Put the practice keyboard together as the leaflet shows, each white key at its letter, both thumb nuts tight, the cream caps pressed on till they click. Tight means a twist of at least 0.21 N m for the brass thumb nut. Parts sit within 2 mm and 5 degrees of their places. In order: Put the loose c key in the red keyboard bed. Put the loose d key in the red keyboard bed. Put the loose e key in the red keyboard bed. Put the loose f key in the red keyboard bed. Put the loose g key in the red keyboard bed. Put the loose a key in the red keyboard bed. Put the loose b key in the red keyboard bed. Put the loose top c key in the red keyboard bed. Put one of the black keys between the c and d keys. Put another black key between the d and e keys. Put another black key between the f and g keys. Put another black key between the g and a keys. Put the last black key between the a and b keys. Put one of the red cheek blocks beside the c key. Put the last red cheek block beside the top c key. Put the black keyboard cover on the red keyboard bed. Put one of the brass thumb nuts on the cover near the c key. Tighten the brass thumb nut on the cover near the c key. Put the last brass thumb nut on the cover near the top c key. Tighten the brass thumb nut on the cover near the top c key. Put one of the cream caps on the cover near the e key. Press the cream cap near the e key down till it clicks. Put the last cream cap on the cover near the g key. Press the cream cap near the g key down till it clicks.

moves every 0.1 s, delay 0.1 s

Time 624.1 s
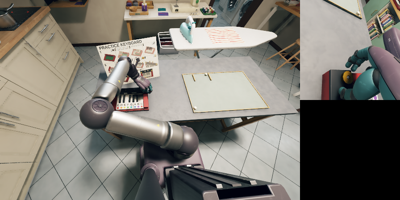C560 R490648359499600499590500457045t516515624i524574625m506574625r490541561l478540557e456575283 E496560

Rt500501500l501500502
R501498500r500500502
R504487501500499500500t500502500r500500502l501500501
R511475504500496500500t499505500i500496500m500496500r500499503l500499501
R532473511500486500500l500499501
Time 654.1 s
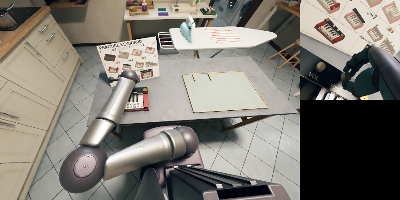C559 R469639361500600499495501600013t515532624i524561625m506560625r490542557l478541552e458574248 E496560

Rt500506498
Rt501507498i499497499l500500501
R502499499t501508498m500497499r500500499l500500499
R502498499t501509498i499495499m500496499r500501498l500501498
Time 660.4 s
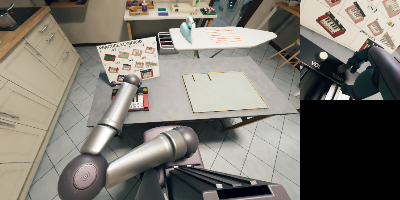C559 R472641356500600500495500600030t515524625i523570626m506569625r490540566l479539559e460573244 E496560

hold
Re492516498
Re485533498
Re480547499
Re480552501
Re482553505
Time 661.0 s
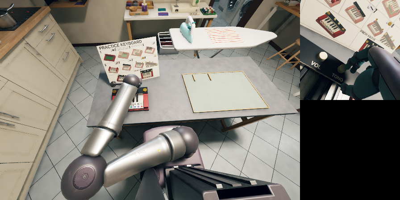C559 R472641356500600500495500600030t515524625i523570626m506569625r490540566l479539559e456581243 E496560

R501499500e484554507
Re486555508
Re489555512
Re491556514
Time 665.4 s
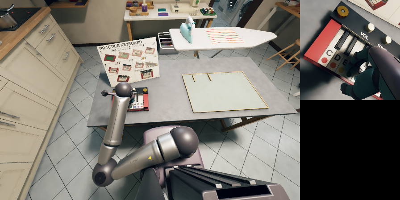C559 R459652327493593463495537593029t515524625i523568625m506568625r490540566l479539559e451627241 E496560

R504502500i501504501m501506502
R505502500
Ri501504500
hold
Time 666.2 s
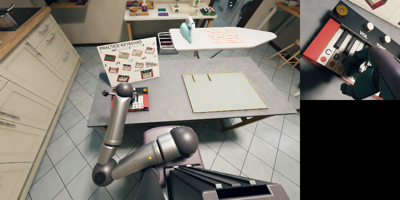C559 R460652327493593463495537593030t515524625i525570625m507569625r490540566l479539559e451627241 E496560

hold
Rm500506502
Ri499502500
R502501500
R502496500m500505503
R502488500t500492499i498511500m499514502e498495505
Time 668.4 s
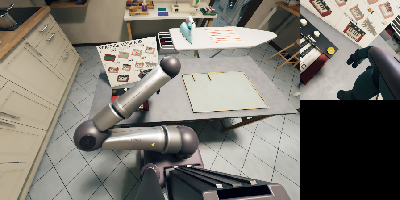C559 R509618342503599486478515596060t515509625i523584625m506584625r490540566l479539559e451583271 E496560

hold
hold
hold
hold
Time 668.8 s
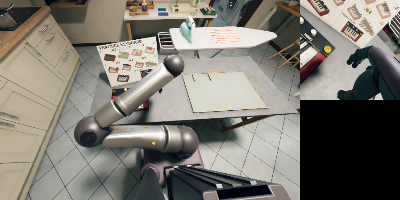C559 R510618343503599486477514596060t515509625i523584625m506584625r490540566l479539559e452582272 E496560

hold
hold
hold
hold
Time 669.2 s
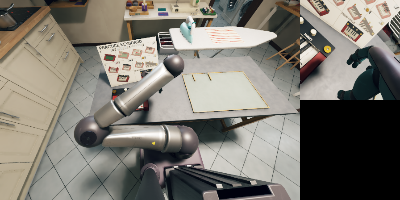C559 R510618343503599486477514596060t515509625i523584625m506584625r490540566l479539559e452582272 E496560

hold
hold
hold
hold
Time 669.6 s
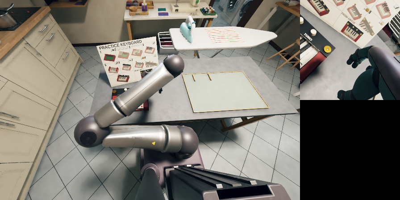C559 R510618343503599486477514596060t515509625i523584625m506584625r490540566l479539559e452582272 E496560

done
